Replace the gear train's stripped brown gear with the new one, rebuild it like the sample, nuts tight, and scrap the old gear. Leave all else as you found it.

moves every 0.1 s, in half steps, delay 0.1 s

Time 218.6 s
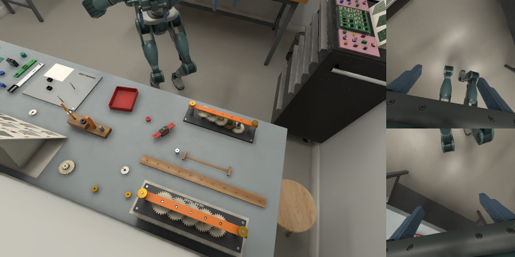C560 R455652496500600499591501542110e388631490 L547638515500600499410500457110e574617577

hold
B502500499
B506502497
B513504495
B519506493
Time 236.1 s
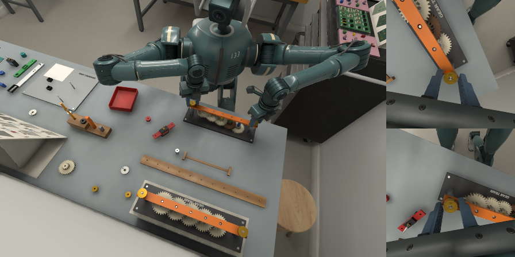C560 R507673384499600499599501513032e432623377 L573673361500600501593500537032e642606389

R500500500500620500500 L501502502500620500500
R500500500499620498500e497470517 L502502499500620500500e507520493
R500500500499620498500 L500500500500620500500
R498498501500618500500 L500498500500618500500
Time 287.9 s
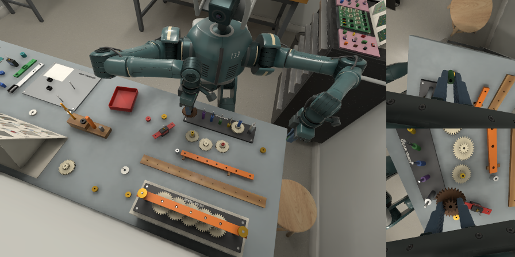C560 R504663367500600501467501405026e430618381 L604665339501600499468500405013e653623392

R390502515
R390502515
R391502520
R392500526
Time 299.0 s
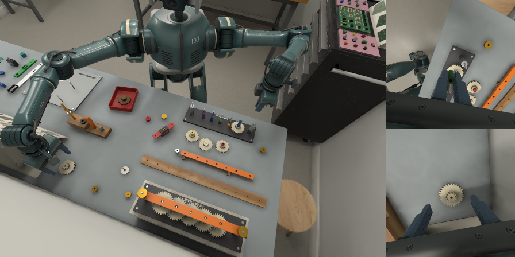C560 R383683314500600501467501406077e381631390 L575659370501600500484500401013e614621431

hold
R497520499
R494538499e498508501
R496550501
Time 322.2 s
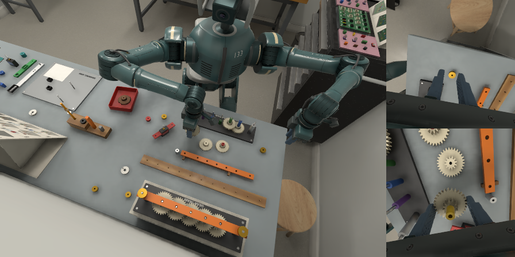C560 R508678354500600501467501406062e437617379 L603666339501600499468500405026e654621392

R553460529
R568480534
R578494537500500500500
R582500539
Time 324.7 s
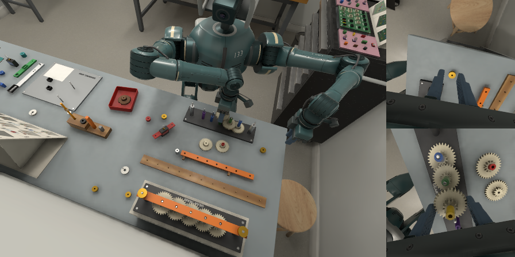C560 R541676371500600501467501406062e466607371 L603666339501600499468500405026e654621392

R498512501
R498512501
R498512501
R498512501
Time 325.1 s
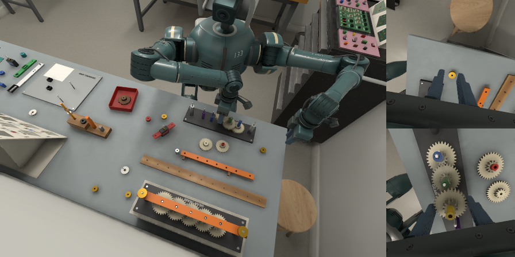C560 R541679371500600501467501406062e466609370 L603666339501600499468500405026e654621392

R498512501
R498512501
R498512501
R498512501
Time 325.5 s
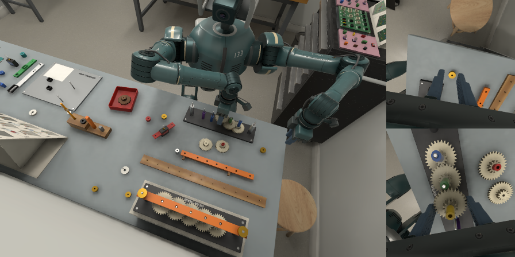C560 R541681371500600501467501406062e467610369 L603666339501600499468500405026e654621392

R498512501
R498512501
R498512501
R498512501
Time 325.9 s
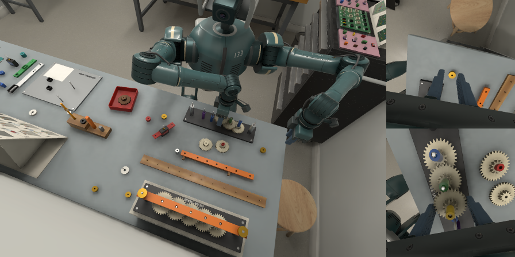C560 R541684371500600501467501406062e467611369 L603666339501600499468500405026e654621392

R500512500
R500512500
hold
R500500500
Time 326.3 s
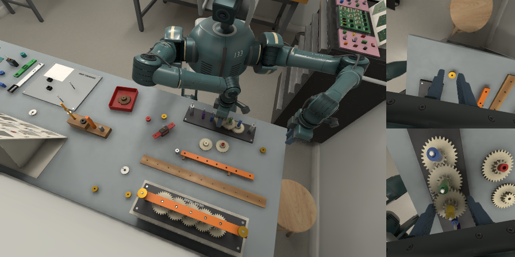C560 R541686371500600501467501406062e467612368 L603666339501600499468500405026e654621392

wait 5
R500500500500500500515
hold
hold
hold
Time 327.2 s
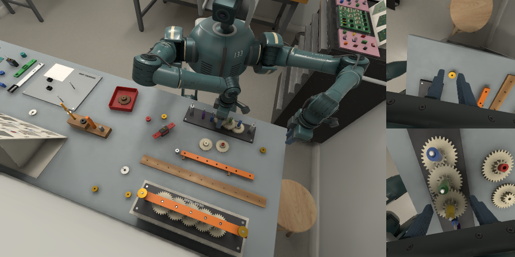C560 R541686371500600501467501406077e467612368 L603666339501600499468500405026e654621392

hold
hold
R501470502
R502440503
R502430499
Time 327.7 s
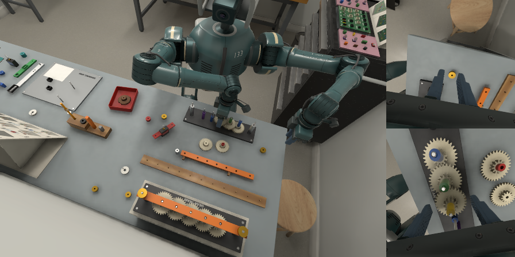C560 R541682371500600501467501406077e467611369 L603666339501600499468500405026e654621392

R501440490
R503462465
R505482439
R505496417
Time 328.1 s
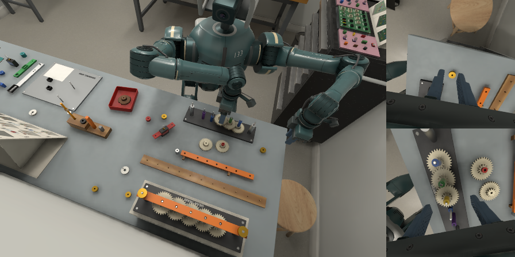C560 R542671366500600501467501406077e466607371 L603666339501600499468500405026e654621392

R505504406
R504520408
R506538422
R504554449e517526486
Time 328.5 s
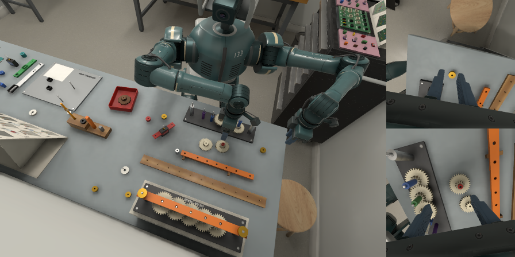C560 R542672349500600501467501406077e469612368 L603666339501600499468500405026e654621392

R502558474
R501538490
hold
hold
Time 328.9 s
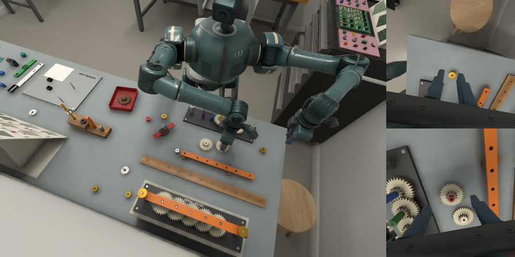C560 R543683342500600501467501406077e471617365 L603666339501600499468500405026e654621392

R501500502
R500504500
R497520499
R496540498
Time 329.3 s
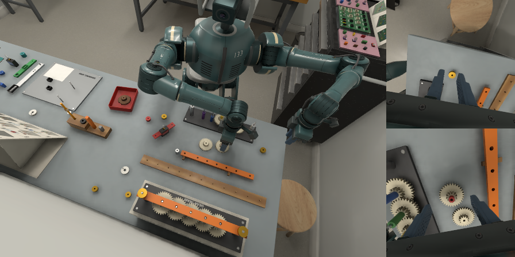C560 R543684342500600501467501406077e471618365 L603666339501600499468500405026e654621392

R497550499
R498550501
R499538503
R498526501
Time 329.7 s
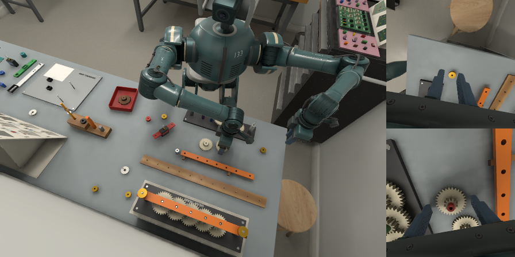C560 R542694342500600501467501406077e471622364 L603666339501600499468500405026e654621392

R500512500
hold
hold
R500500500500500500471
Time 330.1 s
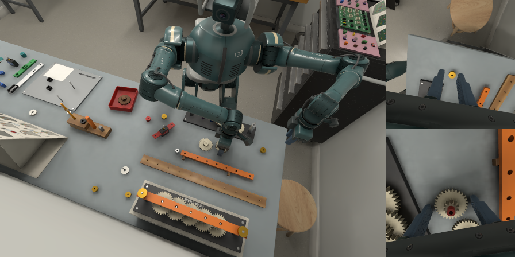C560 R542696342500600501467501406077e471624363 L603666339501600499468500405026e654621392

hold
hold
hold
hold
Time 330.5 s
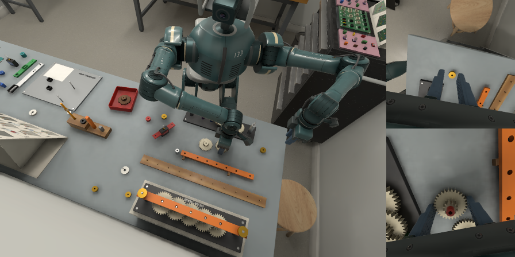C560 R542696342500600501467501406062e471624363 L603666339501600499468500405026e654621392

hold
R500480500
R500460500
R500436500
R500422500
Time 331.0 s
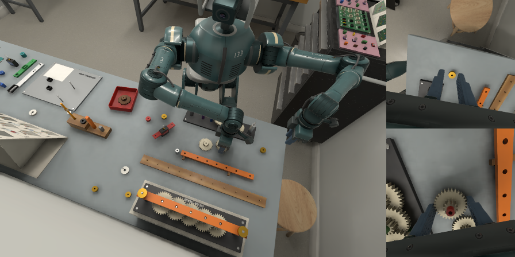C560 R542692342500600501467501406062e471622364 L603666339501600499468500405026e654621392

R499416506
R497422514
R492438527
R484456542e479466519
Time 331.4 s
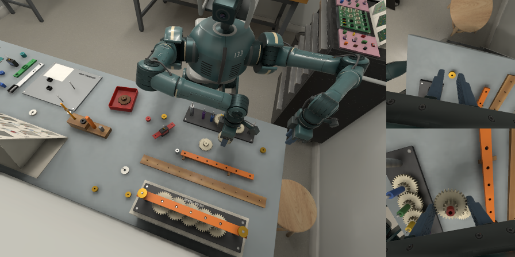C560 R542675344500600501467501406062e470614367 L603666339501600499468500405026e654621392

R476476562
R472492577
R471500582
R473502583
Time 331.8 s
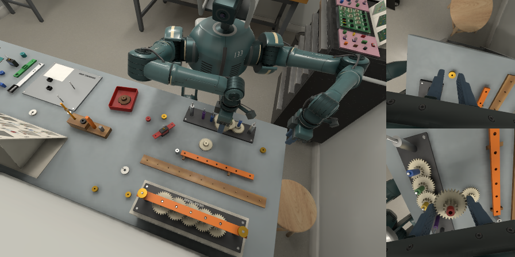C560 R537669356500600500467500406062e463608371 L603666339501600499468500405026e654621392

R476502576
R481504561
R488514539
R494524523
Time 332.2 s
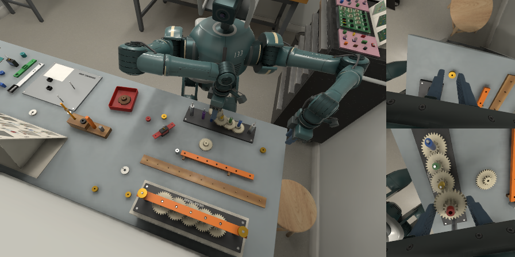C560 R532669372500600500467500406062e457606374 L603666339501600499468500405026e654621392

R498518511
R499506503
hold
hold
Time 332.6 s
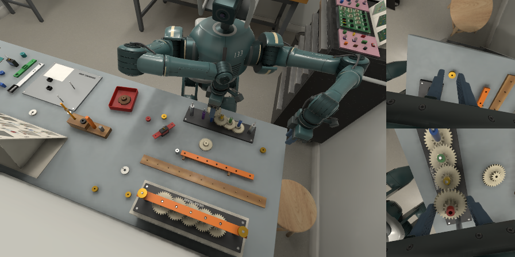C560 R531673375500600501467501406062e456607374 L603666339501600499468500405026e654621392

hold
R501502497
R499506496
R499510498
R500510500e503498501
R500512500e503498501
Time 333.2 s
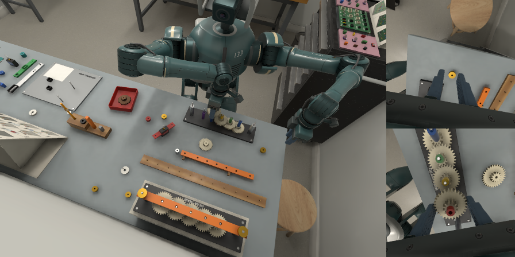C560 R531674374500600501467501406062e456608373 L603666339501600499468500405026e654621392

R500512500
R500512500
R500510500
R500510500
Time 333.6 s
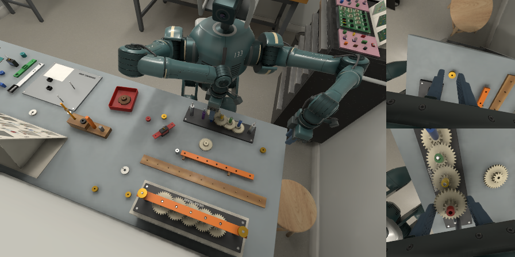C560 R531676374500600501467501406062e456608373 L603666339501600499468500405026e654621392

R500512500
R500512500
R500512500
R500512500
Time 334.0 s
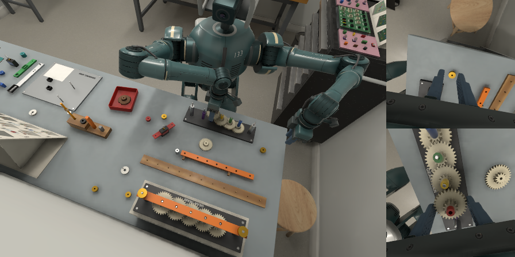C560 R531679374500600501467501406062e457609372 L603666339501600499468500405026e654621392

R500510500
R500510500
R499512498
R499512498
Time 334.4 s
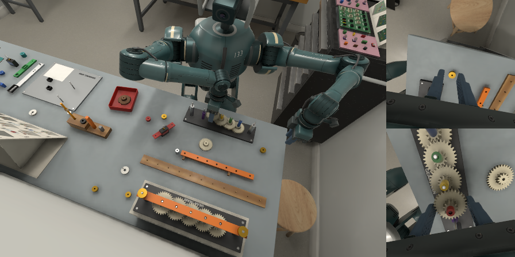C560 R531681374500600501467501406062e457610372 L603666339501600499468500405026e654621392

R499512498
R499510498
hold
hold
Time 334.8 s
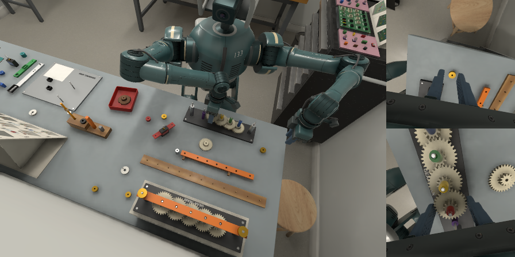C560 R531684374500600501467501406062e457611371 L603666339501600499468500405026e654621392

R500500500
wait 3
R500500500500500500515
hold
hold
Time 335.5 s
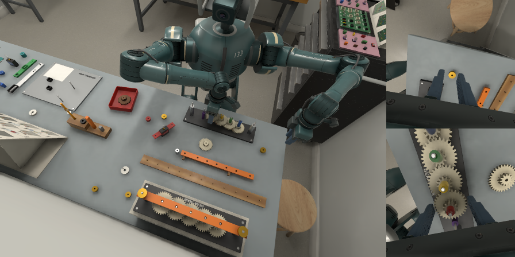C560 R531684374500600501467501406066e457611371 L603666339501600499468500405026e654621392

hold
hold
hold
R502472499
R501446497
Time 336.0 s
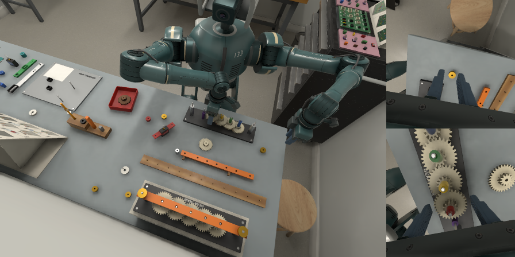C560 R531683374500600501467501406077e457611371 L603666339501600499468500405026e654621392

R498440494
R494452484
R490470459
R483488432
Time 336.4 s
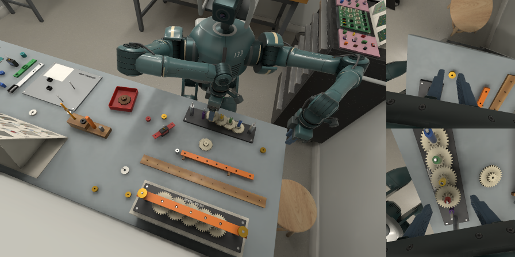C560 R531671372500600501467501406077e455607374 L603666339501600499468500405026e654621392

R477498412
R475504404e491518494
R477520412
R482538426
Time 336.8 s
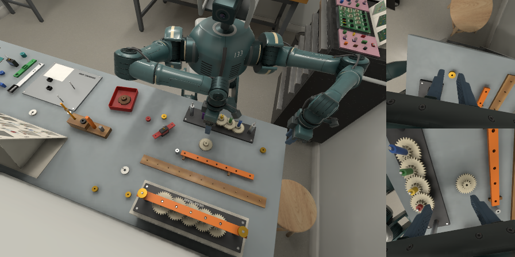C560 R526671353500600501467501406077e453611373 L603666339501600499468500405026e654621392

R488554450
R495556474
R499536491
R499512498
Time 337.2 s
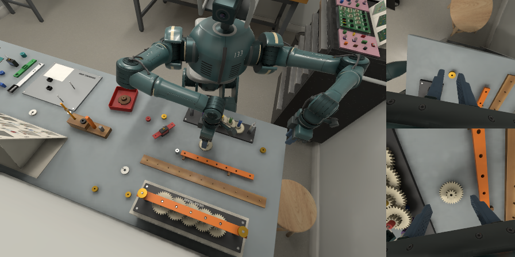C560 R524682344500600501467501406077e453617370 L603666339501600499468500405026e654621392

hold
hold
R502520499
R501540497
R499552498
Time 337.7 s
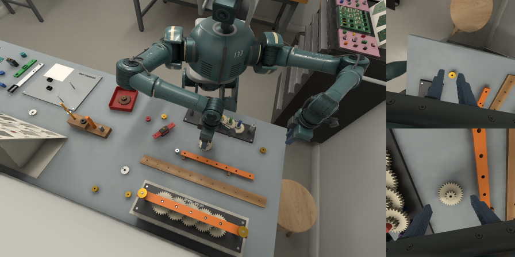C560 R524683344500600501467501406077e453619369 L603666339501600499468500405026e654621392

R502550499
R502540499
R500528500
R500514500
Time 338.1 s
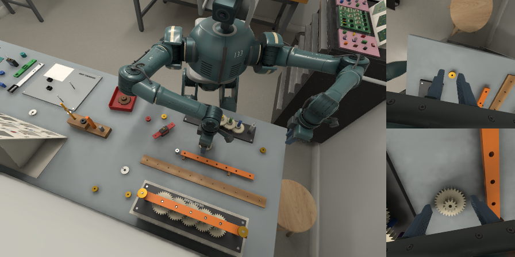C560 R524694343500600501467501406077e453624367 L603666339501600499468500405026e654621392

R500504500
hold
R500500500500500500471
hold
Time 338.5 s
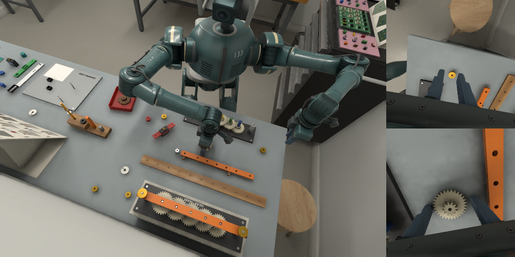C560 R524696343500600501467501406077e453625367 L603666339501600499468500405026e654621392

hold
hold
hold
hold
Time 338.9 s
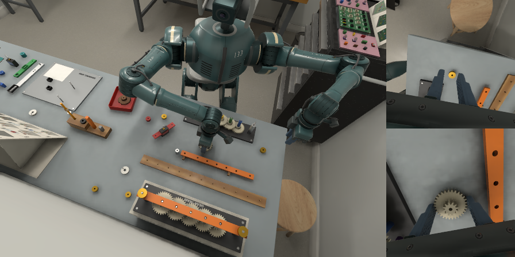C560 R524696343500600501467501406062e453625367 L603666339501600499468500405026e654621392

R500472500e502478506
R500442500
R500422500
R498416501 L494500499500500500516
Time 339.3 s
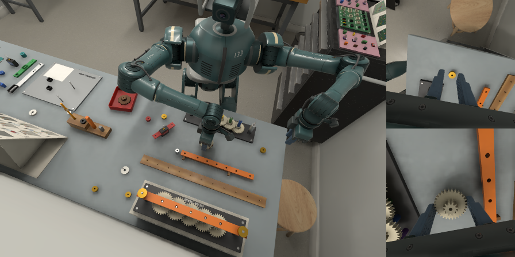C560 R524688343500600501467501406062e453621368 L603666339501600499468500405026e654621392

R499416513 L468506492
R500426529 L436512483
R497448553 L410518476
R493470572 L396522470
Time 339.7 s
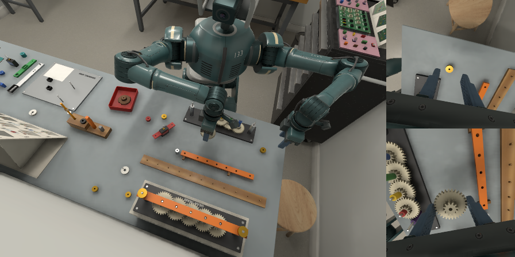C560 R524671348500600500467500406062e452613372 L594668336501600500468500405042e650620387

R494486585 L392522471e421488439
R495496590 L392522471e415490444
R494500588e486478519 L392522471e411498449
R493502579 L390522472e406504452
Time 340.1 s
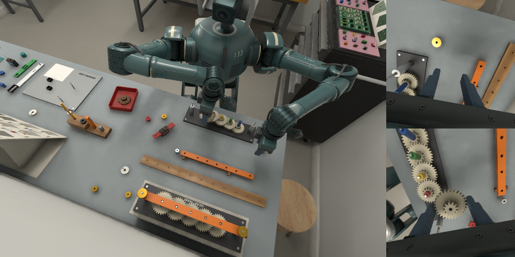C560 R522669366500600500467500406062e448609376 L571672330501600500468500405042e633618374

R495514561 L392520471
R497526538 L396520470
R499520517 L398520469
L404524471
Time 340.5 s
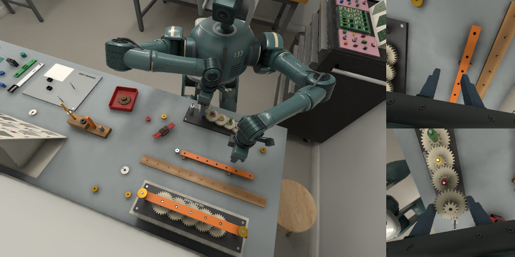C560 R521672377500600501467501406062e446607378 L548677324501600500468500405042e612620365

R500500500 L428532478
L458538487
L483526492
hold
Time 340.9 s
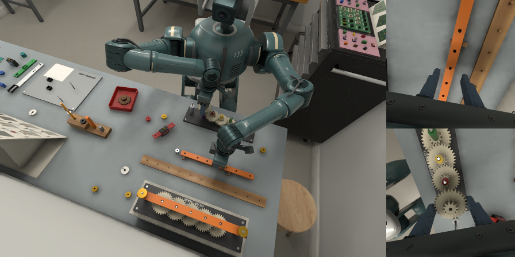C560 R521672377500600501467501406062e446607378 L534684320501600500468500405042e596625361

R500500500 L500500500
hold
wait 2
L502500499
hold
